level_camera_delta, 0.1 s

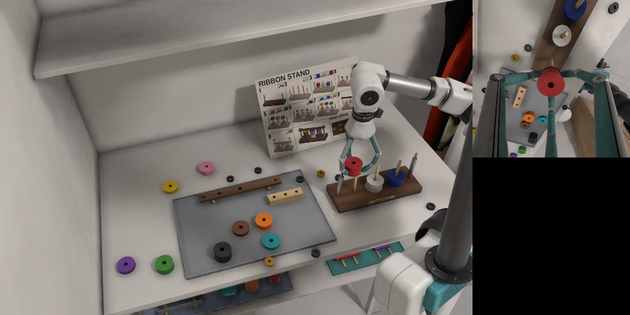R 303 962 919, 0 100 0, 16 0 -99, 49, tips 0 -31 198, 25 15 199, -27 16 199. Base. Camera 1133, -5 70 71, 100 7 0

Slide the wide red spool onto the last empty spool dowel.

R516503512500500500485t500517496i475486491m526485491 B500500500
